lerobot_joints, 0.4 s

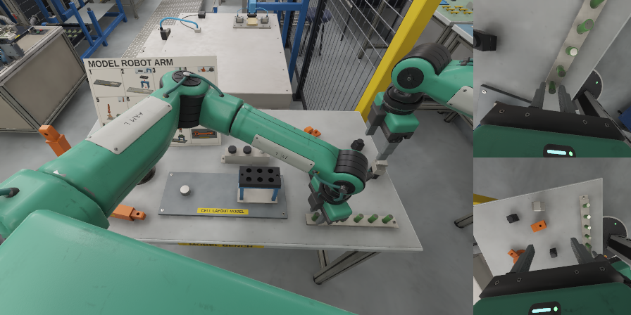R joints 89 41 -88 101 85 -96 134, 599 -213 192, 3 -10 -99, -97 -26 0, 76. L joints 80 2 -102 98 -102 79 -142, 435 -119 41, 0 0 -100, -87 -50 0, 27. Torso joints 660. Base. Head 17 52. Camera 128 20 623, 59 18 -79, 29 -96 0
{"right_j1.pos": 88.6, "right_j2.pos": 41.4, "right_j3.pos": -87.7, "right_j4.pos": 101.0, "right_j5.pos": 84.8, "right_j6.pos": -95.6, "right_j7.pos": 134.5, "right_grip.pos": 69, "left_j1.pos": 80.1, "left_j2.pos": 1.9, "left_j3.pos": -102.4, "left_j4.pos": 98.0, "left_j5.pos": -101.9, "left_j6.pos": 78.9, "left_j7.pos": -141.7, "left_grip.pos": 24, "t1.pos": 659.6, "forward.pos": 0.0, "left.pos": 0.0, "turn_left.pos": 0.0, "pan.pos": 17.0, "tilt.pos": 51.9}

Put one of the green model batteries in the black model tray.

{"right_j1.pos": 88.6, "right_j2.pos": 41.4, "right_j3.pos": -87.7, "right_j4.pos": 101.0, "right_j5.pos": 84.8, "right_j6.pos": -95.6, "right_j7.pos": 134.5, "right_grip.pos": 69, "left_j1.pos": 79.8, "left_j2.pos": 2.0, "left_j3.pos": -102.6, "left_j4.pos": 98.0, "left_j5.pos": -102.2, "left_j6.pos": 78.7, "left_j7.pos": -141.7, "left_grip.pos": 24, "t1.pos": 659.6, "forward.pos": 0.0, "left.pos": 0.0, "turn_left.pos": 0.0, "pan.pos": 16.9, "tilt.pos": 51.9}
